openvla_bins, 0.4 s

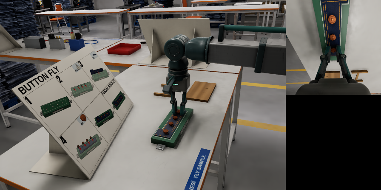R 129 52 842, 8 90 44, -90 -13 43, 15. Base. Camera 468, -8 -90 -44

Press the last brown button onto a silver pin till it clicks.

128 128 128 128 128 128 67 128 128 128
